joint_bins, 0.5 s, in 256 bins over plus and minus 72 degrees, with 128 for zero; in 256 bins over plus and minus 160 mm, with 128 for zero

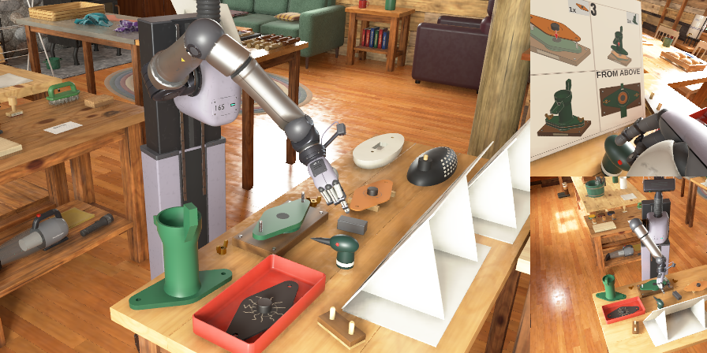R joints 126 8 32 98 60 38 -19, 602 -7 123, 33 42 -84, 77 -64 -2, 37, tips 13 6 105, 13 73 105, 5 37 63, -8 34 56. Torso joints 727. Base. Camera 1395 -892 712, -71 58 -41, 63 78 2

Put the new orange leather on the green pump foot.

121 115 140 130 111 127 135 118 128 127 128 128 128 128 128 128 128 128 128 128 128 128 128 128
